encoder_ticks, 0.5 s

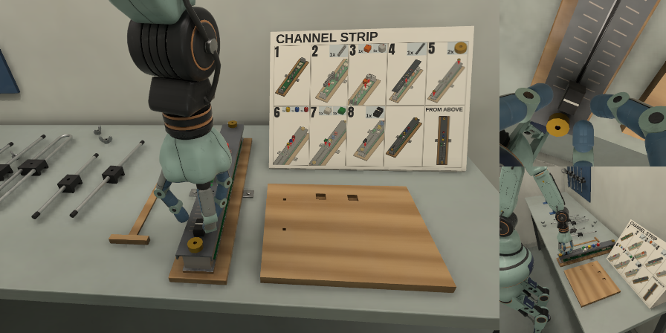R joints 2 11 140 1 21 75, 295 -13 73, 0 0 -100, 21 -98 0, 28, tips 0 -35 146, 13 8 147, -13 8 146. Torso joints 280. Base. Camera -7 -226 404, 76 34 -56, 38 -92 -5
2075,2179,3639,2058,2286,2900,28,0,-35,146,13,8,147,-13,8,146,280,0,0,2048

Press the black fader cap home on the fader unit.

2063,2167,3634,2053,2305,3116,28,0,-36,146,13,8,146,-13,8,146,280,0,0,2048
